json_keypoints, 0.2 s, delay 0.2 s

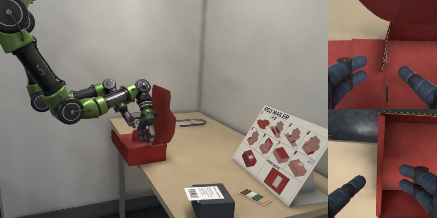R 585 -107 112, -1 6 -100, -18 98 6, 45, tips 0 -32 145, 12 31 146, -12 30 147. L 587 169 109, 48 -6 -87, -5 -100 4, 43, tips 0 31 146, 12 -30 146, -12 -29 146. Base. Camera 234 -1253 553, 34 91 -24, 94 -35 2
{"right": {"points": [585.3, -114.1, 231.3, 590.4, -139.3, 109.6, 578.9, -75.0, 113.5], "thumb": [0.0, -32.0, 145.0], "index": [11.5, 30.8, 146.4], "middle": [-11.5, 30.4, 146.5]}, "left": {"points": [528.9, 175.4, 214.3, 585.1, 137.1, 110.5, 588.0, 200.0, 108.0], "thumb": [0.0, 30.8, 145.7], "index": [11.5, -29.6, 146.3], "middle": [-11.5, -29.1, 146.5]}, "base": [0.0, 0.0, 0.000]}

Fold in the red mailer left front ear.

{"right": {"points": [586.3, -113.6, 234.6, 591.7, -139.0, 112.9, 579.1, -74.6, 116.7], "thumb": [0.0, -31.9, 145.1], "index": [11.5, 30.2, 146.5], "middle": [-11.5, 30.1, 146.7]}, "left": {"points": [528.3, 177.0, 215.7, 583.9, 138.1, 111.9, 586.8, 200.8, 108.9], "thumb": [0.0, 30.2, 145.8], "index": [11.5, -29.1, 146.5], "middle": [-11.5, -29.5, 146.6]}}
